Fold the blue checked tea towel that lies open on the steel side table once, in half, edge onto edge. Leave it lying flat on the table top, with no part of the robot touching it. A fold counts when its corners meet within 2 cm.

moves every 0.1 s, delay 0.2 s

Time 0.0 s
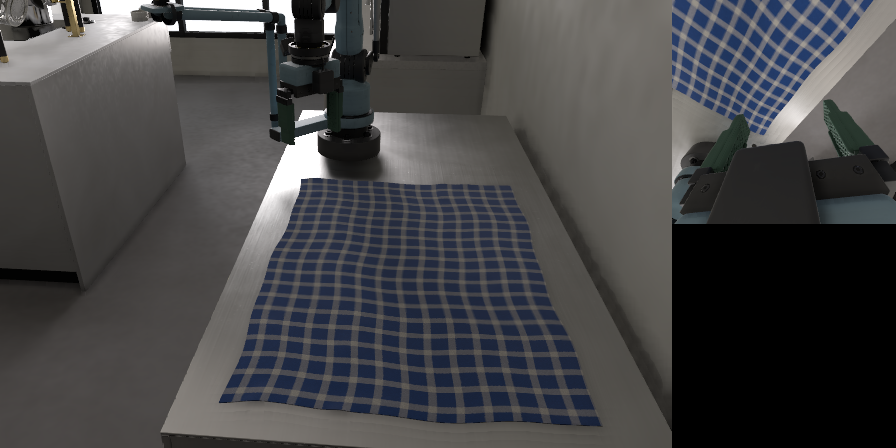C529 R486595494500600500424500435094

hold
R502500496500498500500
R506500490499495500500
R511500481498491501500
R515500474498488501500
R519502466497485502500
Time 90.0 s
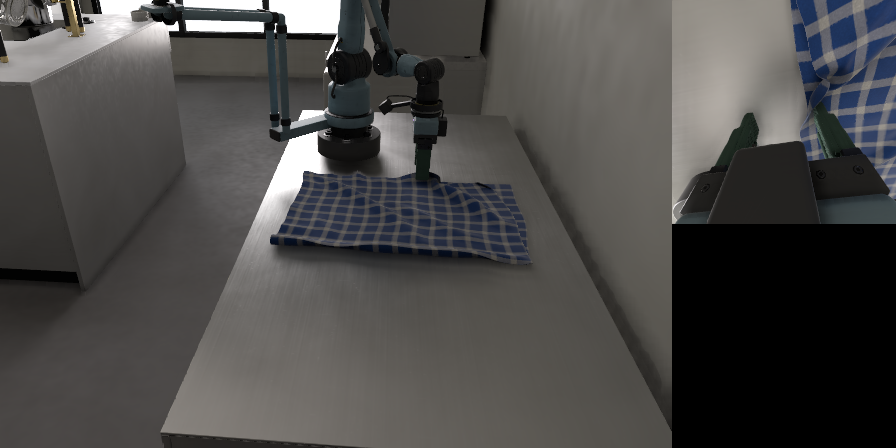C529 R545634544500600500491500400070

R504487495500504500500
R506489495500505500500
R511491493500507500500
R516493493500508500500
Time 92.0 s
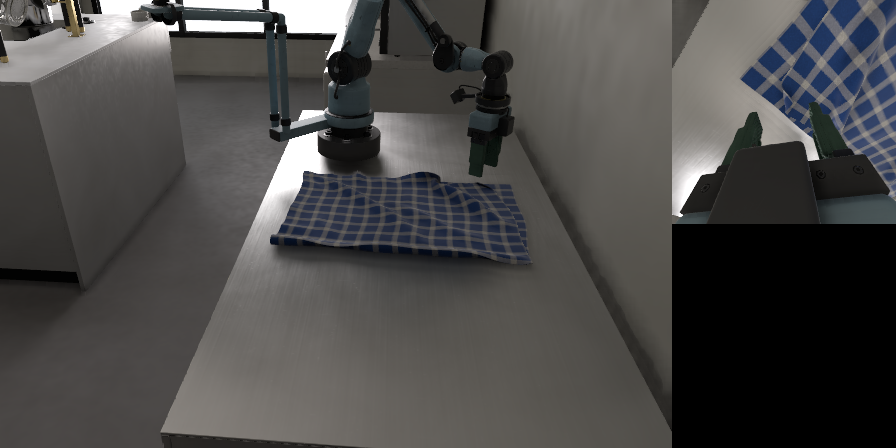C529 R576628531500600500437500423060

hold
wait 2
R500501500500500500488
R500502499500500500476
R500504498
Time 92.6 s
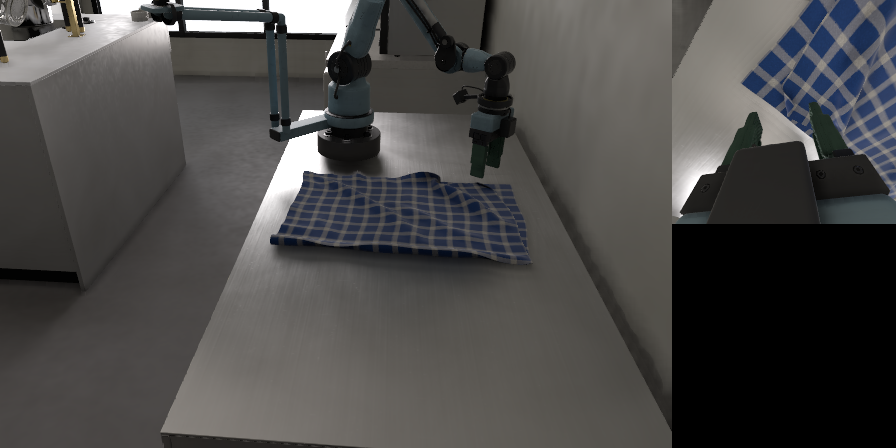C529 R577628530500600500436500424060

R500506497500499500500
R500508496
R500509496
R500510498
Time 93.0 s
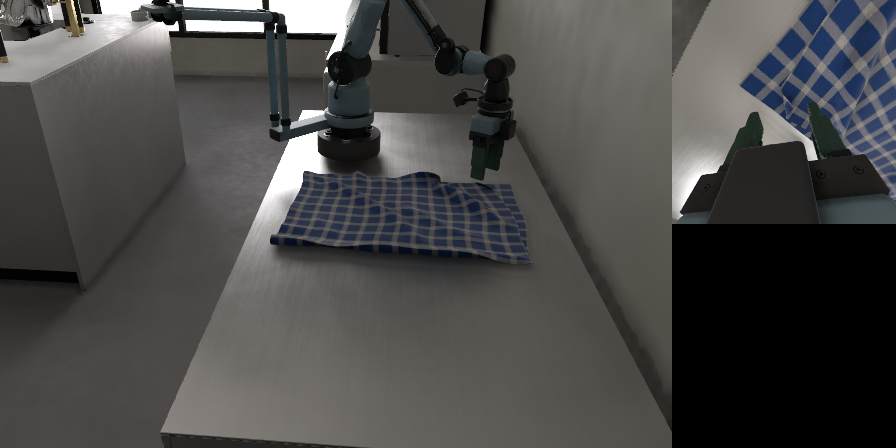C529 R577629530500600500436500423050

R500510499
R500509500
R500507500
R500505501
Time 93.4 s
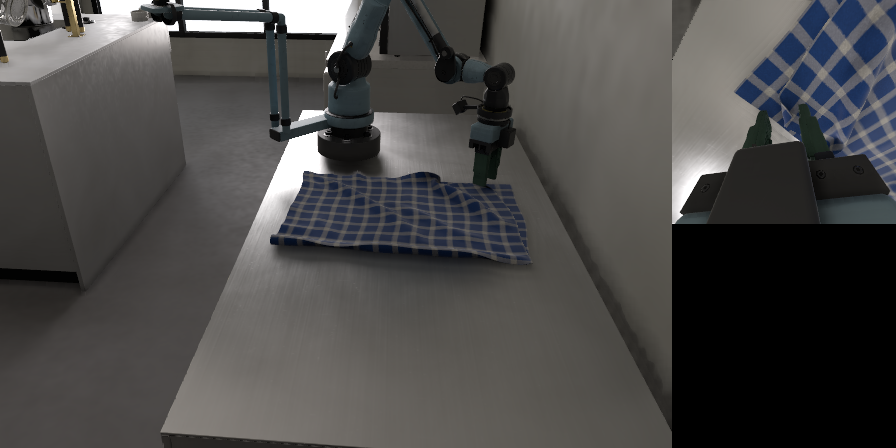C529 R577633529500600500436500423036

R500504501
R501502501
R502501502
R503500502
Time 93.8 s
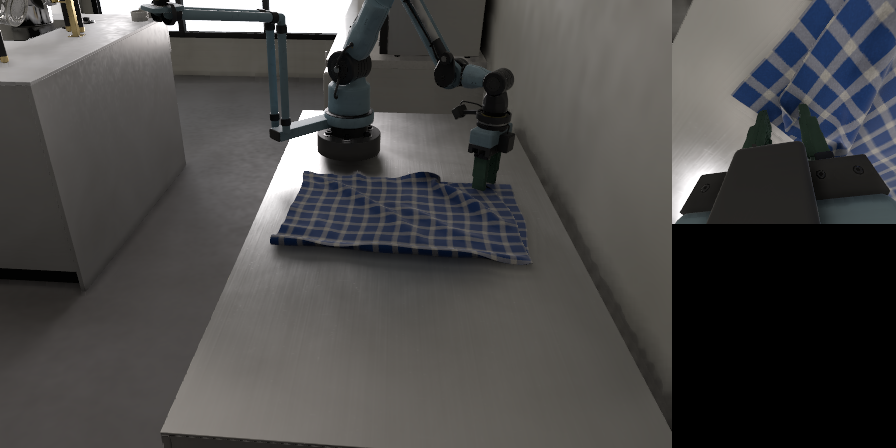C529 R577636529500600500436500423036

R503500503
R504499504
R504499506
R504499505
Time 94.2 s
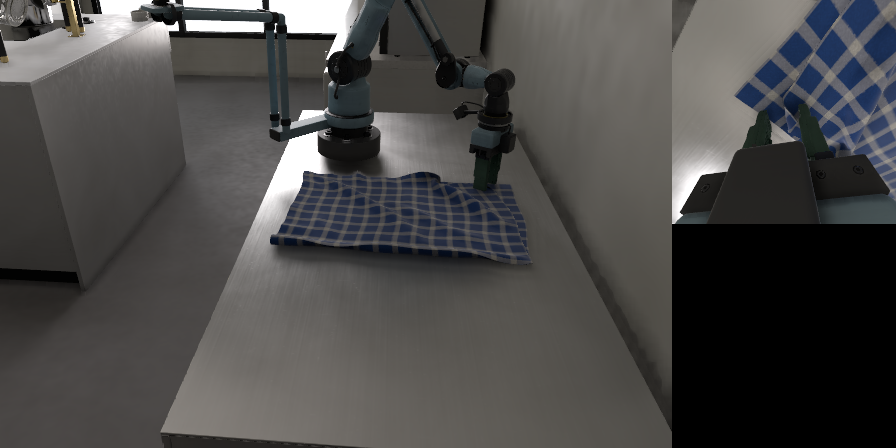C529 R578636530500600500436500423036

R503499504
R503498503
R502498503
hold
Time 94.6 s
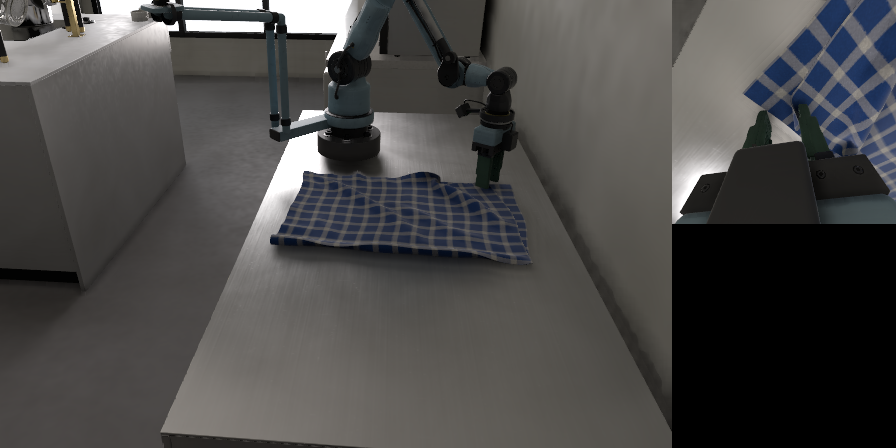C529 R579636532500600500436499423036

hold
hold
R499501498500500500492
R498501497500500500484
R497500496
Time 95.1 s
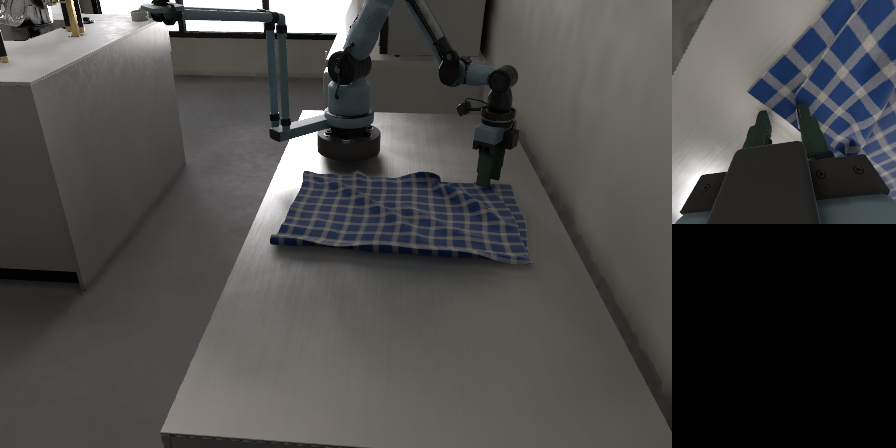C529 R580635532500600500436500423036

R497500496500500500478
R497500496
R497500496500500500496
R496500496
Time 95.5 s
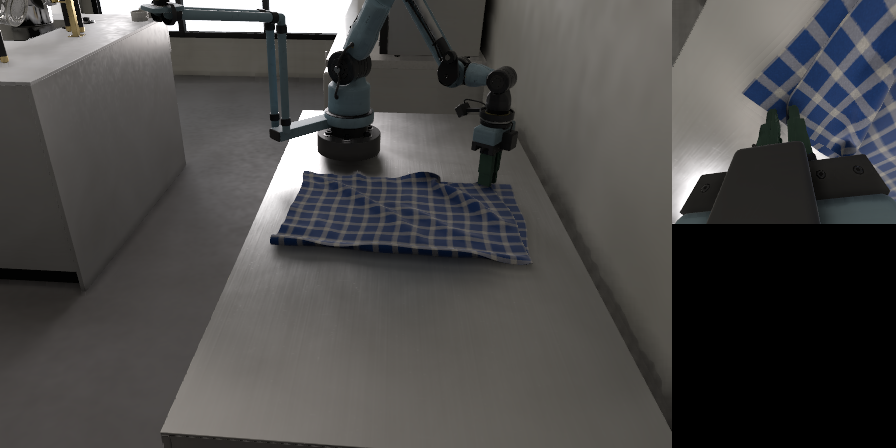C529 R579635531500600500436500423012

R497500497500500500497
R498500498
R499500499500500500506
hold
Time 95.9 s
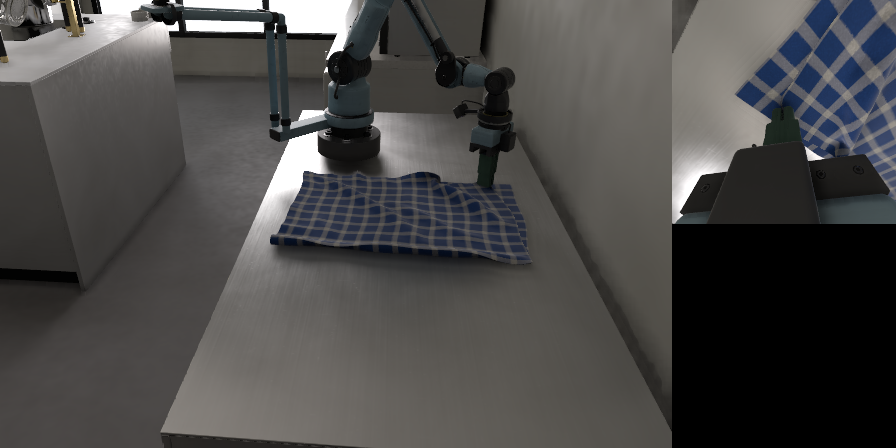C529 R577635529500600500436500423002

hold
hold
hold
R500500500500500500495
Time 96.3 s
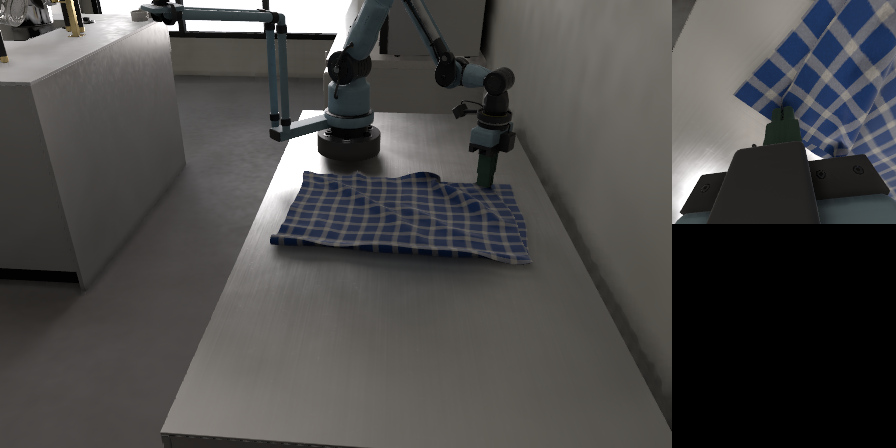C529 R577635529500600500436500423005

hold
hold
hold
hold
